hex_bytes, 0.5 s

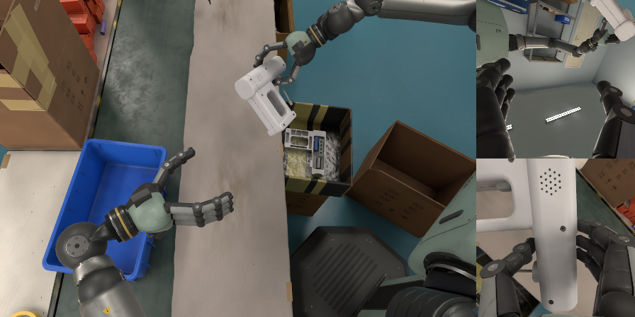R 90 741 611, -76 58 -28, -60 -47 65, 48, tips 0 -33 144, 23 33 146, 0 33 146, -23 32 146. L -57 572 222, 83 9 55, -55 18 82, 118, tips 0 68 145, 23 -67 147, 0 -67 147, -23 -67 147. Camera 1686, 1 91 42, 100 -1 0

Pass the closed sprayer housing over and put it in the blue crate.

A5577577072CAB9519BBE80080080080080080080080080080080080086C8999857E97F67F8112800800800800800800800800800800800800
